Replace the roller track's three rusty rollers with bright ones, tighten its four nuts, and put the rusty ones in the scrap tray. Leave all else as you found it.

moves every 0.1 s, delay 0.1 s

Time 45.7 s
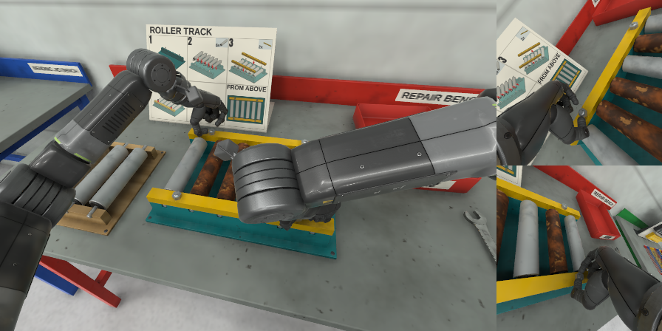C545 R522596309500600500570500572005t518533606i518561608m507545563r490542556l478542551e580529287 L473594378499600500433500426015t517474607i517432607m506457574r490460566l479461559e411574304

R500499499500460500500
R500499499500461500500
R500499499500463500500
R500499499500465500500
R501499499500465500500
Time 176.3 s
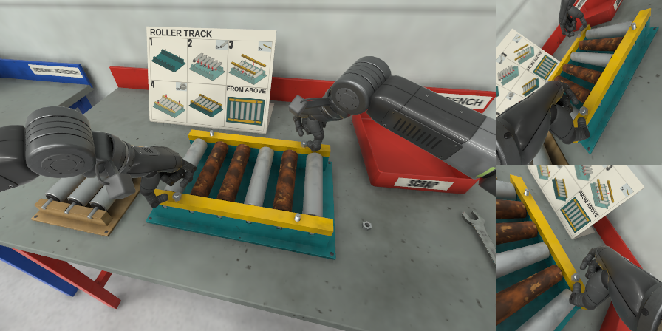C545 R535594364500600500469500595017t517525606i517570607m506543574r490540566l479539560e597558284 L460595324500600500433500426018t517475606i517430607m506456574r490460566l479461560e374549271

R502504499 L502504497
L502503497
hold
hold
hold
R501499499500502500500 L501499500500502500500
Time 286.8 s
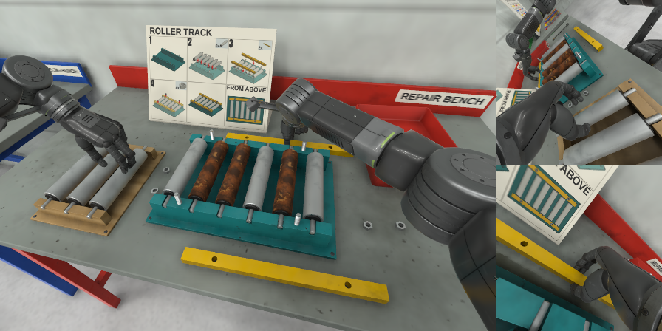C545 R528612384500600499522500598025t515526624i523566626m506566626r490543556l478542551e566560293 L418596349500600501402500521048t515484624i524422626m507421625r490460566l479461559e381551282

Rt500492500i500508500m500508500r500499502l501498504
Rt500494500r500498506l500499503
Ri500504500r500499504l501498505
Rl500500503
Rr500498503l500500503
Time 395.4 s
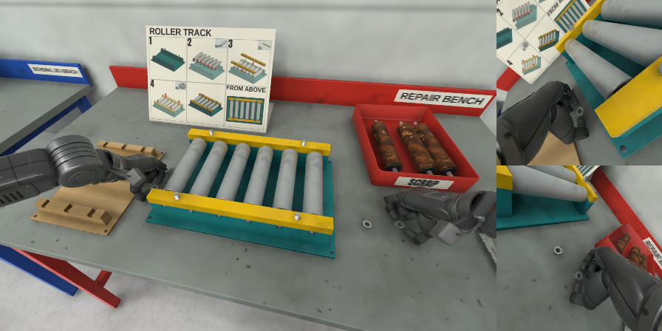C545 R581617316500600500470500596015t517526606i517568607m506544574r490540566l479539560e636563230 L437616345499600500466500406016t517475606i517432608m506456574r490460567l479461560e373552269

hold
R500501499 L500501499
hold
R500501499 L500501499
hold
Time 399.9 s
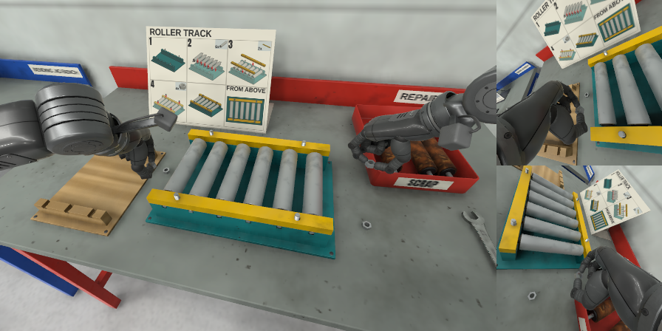C545 R561588336500600500426500568005t518532606i518560608m506545563r490543556l478542551e623557260 L447588335500600500521500402005t518467606i518440608m506455563r490458556l478459551e380543279

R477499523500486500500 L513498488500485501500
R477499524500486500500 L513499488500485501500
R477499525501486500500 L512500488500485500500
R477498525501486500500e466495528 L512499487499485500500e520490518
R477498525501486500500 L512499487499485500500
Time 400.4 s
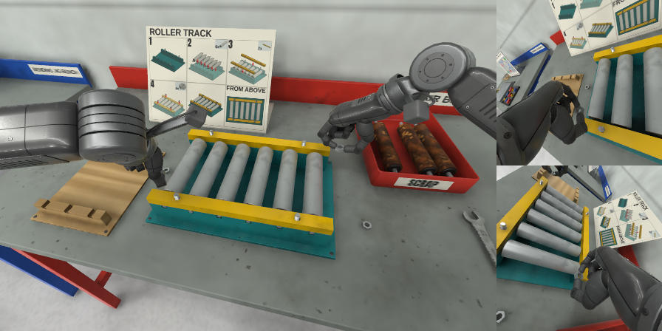C545 R549588349500600500411500547005t518532606i518560608m506545563r490543556l478542551e609558275 L454588329500600500547500412005t518467606i518440608m506455563r490458556l478459551e389539289

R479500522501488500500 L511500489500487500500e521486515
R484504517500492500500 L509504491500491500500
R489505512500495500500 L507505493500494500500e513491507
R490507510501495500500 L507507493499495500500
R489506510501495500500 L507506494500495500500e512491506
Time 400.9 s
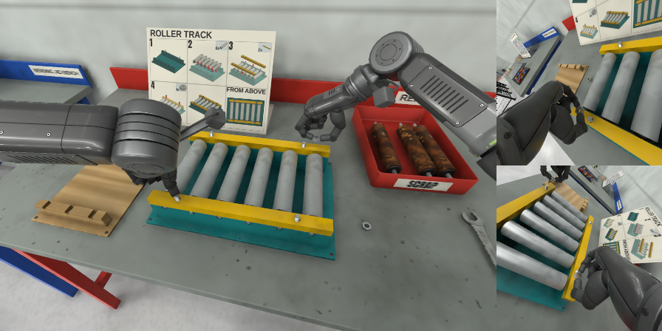C545 R540590360500600499404500529005t518532606i518560608m506545563r490543556l478542551e592556286 L459590324500600499564500423005t518467606i518440608m506455563r490458556l478459551e398534296

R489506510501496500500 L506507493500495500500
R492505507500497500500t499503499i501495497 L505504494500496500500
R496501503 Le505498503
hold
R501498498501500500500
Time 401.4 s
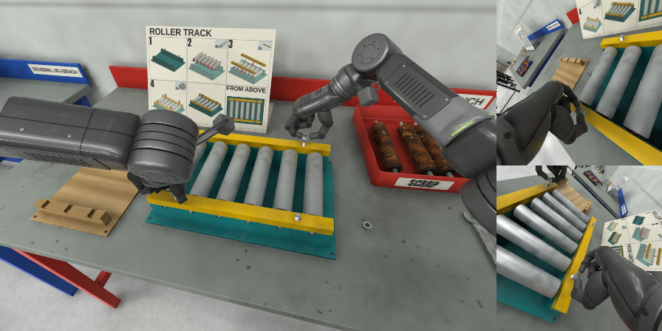C545 R535593364500600499403500523005t518532606i518560608m506545563r490543556l478542551e582556290 L462593322500600499569499428005t518467606i518440608m506455563r490458556l478459551e402531298

hold
hold
Lt501497499i501506497r500499499
L500499499
hold
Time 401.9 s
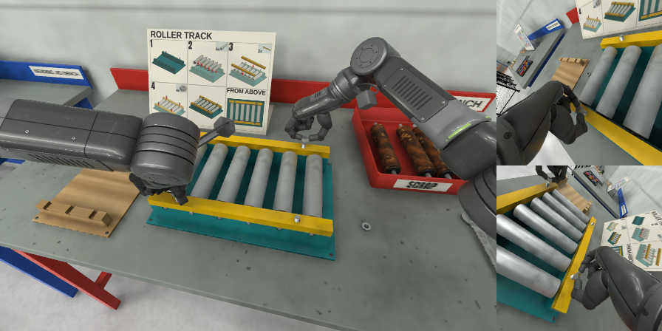C545 R535594365500600500403500523005t517532606i519560607m506545563r490543556l478542551e582556290 L462594322500600499569499428005t518467606i518440608m506455563r490458556l478459551e402532299

hold
hold
R502499499
hold
hold
hold
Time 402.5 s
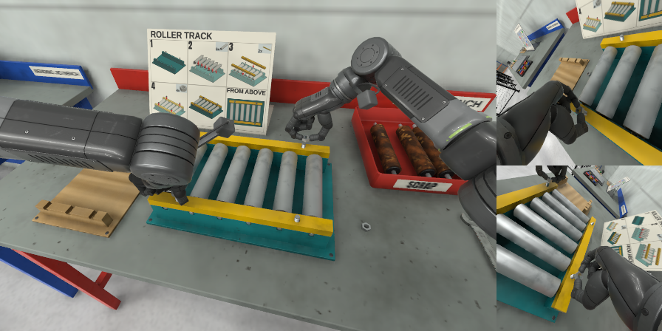C545 R536593365500600500403500523005t517532606i519560607m506545563r490543556l478542551e582556290 L462594322500600499569499428005t518468606i518440608m506455563r490457556l478459551e402532299

R500501498 L500500499
R499503498 L500501499e501495499
R499504499 L500502499
R499503499 L500501499e502493499
hold
hold
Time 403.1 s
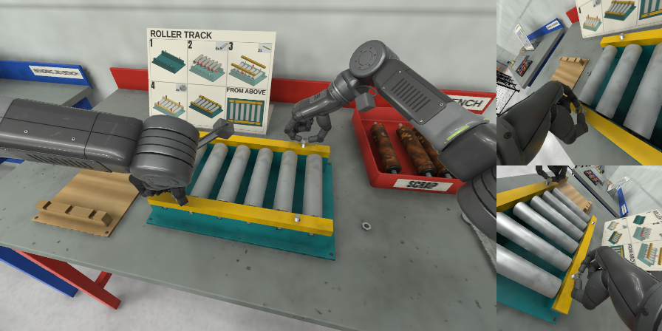C545 R535595365500600500403500523005t517532606i519560607m506545563r490543556l478542551e582557290 L461595322500600499569499428005t519468606i518440608m506455563r490457556l478459551e402530299

R501500498
hold
hold
hold
hold
R500499498 L501500499
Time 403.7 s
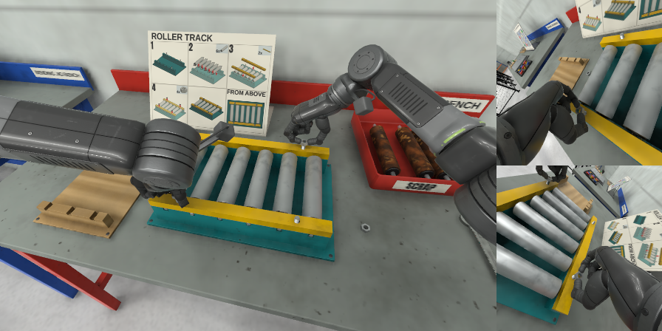C544 R535596365500600500403500523005t517532606i519560607m506545563r490543556l478542551e582558290 L461596323500600499569499428005t519468606i518440608m506455563r490457556l478459551e403530299

R500500498 L501501499
L501502499
R501500498 L500502498
R501501498 L500501498
L500501499
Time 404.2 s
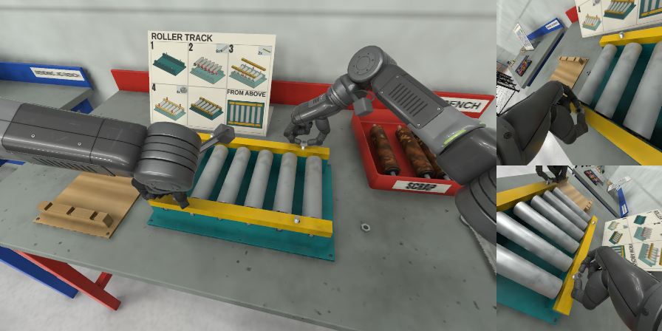C544 R535597365500600500403500523005t517532606i519560607m506545563r490543556l478542551e582558290 L461597323500600499569499428005t519468607i518440608m506455563r490457556l478459551e403531299

R500501499 L501501499
R500501499 L501501499
R501502499 L501501499
L501501499
R501501498 L501501499t499496499
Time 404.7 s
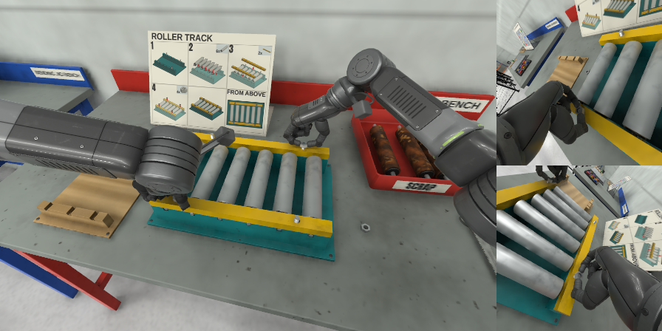C544 R535598365500600500403500523005t517532606i519560607m506545563r490543556l478542551e582559290 L461598323500600499569499428005t519468607i518440608m506455563r490457556l478459551e403532300

R500501498 L501501498
R501499499 L501499499
R501497499t501503499
hold
hold
hold
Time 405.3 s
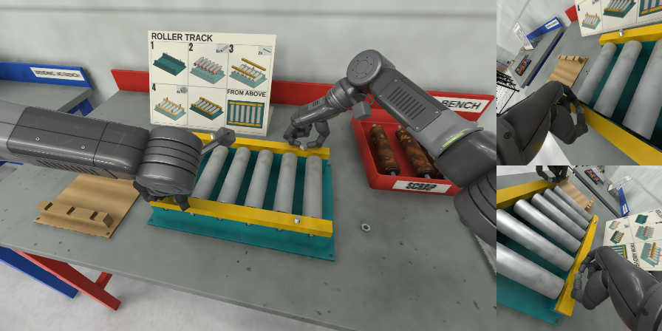C544 R535598365500600500403500523006t518532607i519560607m506545563r490543556l478542551e583559290 L462598323500600499569499428006t518468607i518440607m506455563r490457556l478459551e403532300

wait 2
R501499499500507500500t501504498 L501499498500507500500t500495498i501506497
R501500499500518500500i501494497 L500499499500519500500
R502501498500526500500t500505498 L500499499500527500500
R502501498500528500500 L500499499500529500500
R502501498500528500500 L501500499500528500500
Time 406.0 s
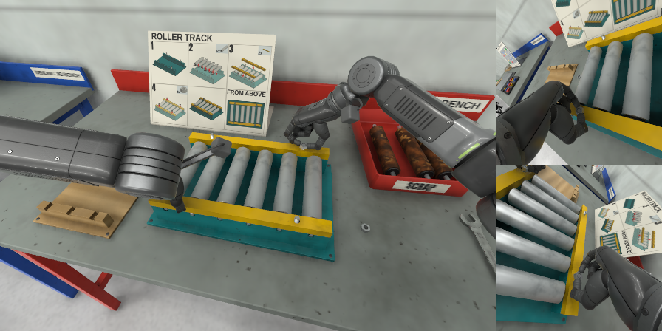C544 R535598365500600500412500548006t518532607i519560607m506545563r490543556l478542551e589560287 L461599323500600499547499412005t518468607i518440607m506455563r490457556l478459551e397533296

R502500498500528500500 L501500499500529500500
R502500498500528500500 L501500499500529500500
R501500498500528500500 L501500499500529500500
R501500498500528500500 L501500499500529500500
R501500498500528500500 L501500499500529499500
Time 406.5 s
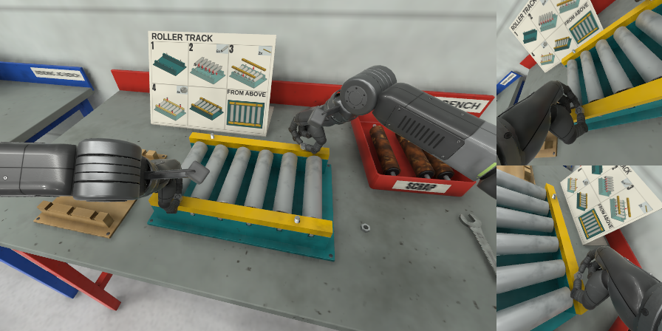C544 R535599365500600500446500584006t518532607i519560607m506545563r490543556l478542551e597559284 L461599324499600499497499400005t518468607i518440607m506455563r490457556l478459551e385539285

R501500498500528500500 L501500499500529499500
R501500498500528501500 L501500499500529500500
R501500498500528501500 L501500499500529500500
R501500498499528500500 L501500499500529499500
R501499498499528500500 L501500499500529499500
